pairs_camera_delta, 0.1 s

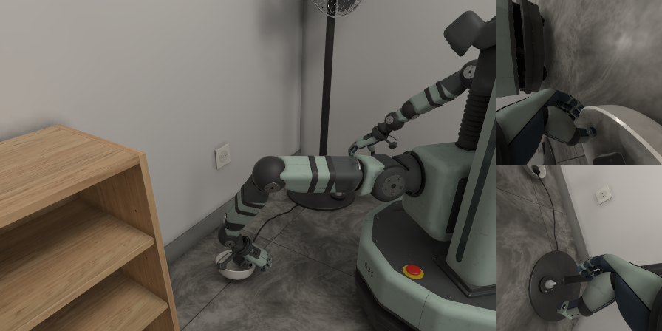R 462 -28 1397, 9 78 62, -97 -9 24, 62, tips 13 2 104, 18 76 105, 4 77 105, -11 77 103. L 28 344 1171, -1 55 84, -95 -26 16, 31, tips 13 -17 105, 18 -61 105, 3 -61 105, -10 -62 102. Camera 878, -4 -89 -45

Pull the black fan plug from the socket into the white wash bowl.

R: position x=+0 y=+0 z=+0 grip=+1 thumb thumb_x=+0 thumb_y=+0 thumb_z=+0 index index_x=+0 index_y=+0 index_z=+0 middle middle_x=+0 middle_y=+0 middle_z=+0 ring ring_x=+0 ring_y=+0 ring_z=+0 | L: position x=+0 y=+0 z=+0 grip=-7 thumb thumb_x=+0 thumb_y=-5 thumb_z=+0 index index_x=+0 index_y=+4 index_z=+0 middle middle_x=+0 middle_y=+4 middle_z=+0 ring ring_x=+0 ring_y=+4 ring_z=+0
